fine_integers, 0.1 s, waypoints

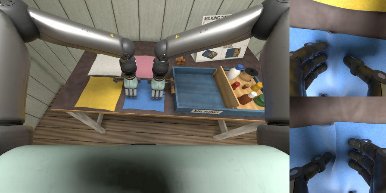R 485 -73 819, -2 0 -100, -100 6 2, 27, tips 0 -19 140, 23 27 145, 0 26 145, -23 27 145. L 495 76 820, -1 0 -100, 100 -6 -1, 28, tips 0 19 141, 23 -27 145, 0 -26 145, -23 -26 145. Base. Head 0 58. Camera 124 0 1366, 53 0 -85, 0 -100 0
48510,-7308,81932,21479,-22754,-227,2672,0,-1851,14033,2303,2652,14485,0,2591,14492,-2303,2665,14478,49489,7610,81978,-22770,-21484,145,2753,0,1883,14075,2303,-2657,14489,0,-2639,14515,-2303,-2611,14486,0,0,0,-8,10136

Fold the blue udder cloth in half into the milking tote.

48546,-7318,81948,21557,-22812,-47,2277,0,-1886,14113,2303,2425,14441,0,2372,14449,-2303,2438,14435,49560,7609,82003,-22763,-21480,-14,2182,0,1768,14113,2303,-2434,14447,0,-2426,14476,-2303,-2415,14446,-5,56,1,9,10106
